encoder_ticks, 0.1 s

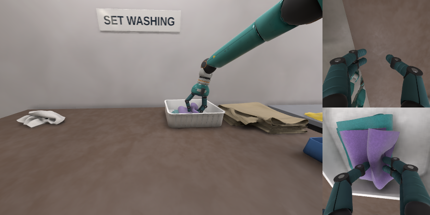R joints 82 84 -108 64 -49 54 -62, 471 -568 64, 15 14 -98, -71 -67 -21, 28, tips 0 -23 145, 12 22 147, -12 22 147. L joints 112 56 -109 73 -70 66 -16, 604 258 217, 20 3 -98, 64 -76 11, 44, tips 0 31 145, 12 -30 147, -12 -30 147. Torso joints 484. Base. Head -42 20. Camera 177 -62 282, 70 -63 -34, -67 -74 0
2978,3006,815,2780,1496,2663,1339,28,0,-23,145,12,22,147,-12,22,147,3321,2686,810,2878,1255,2803,1869,44,0,31,145,12,-30,147,-12,-30,147,484,0,0,2048,1570,2275

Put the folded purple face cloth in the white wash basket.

2982,3004,815,2781,1494,2664,1344,37,0,-27,145,12,26,147,-12,31,147,3321,2686,810,2878,1255,2803,1869,44,0,31,145,12,-30,147,-12,-30,147,484,0,0,2048,1570,2275
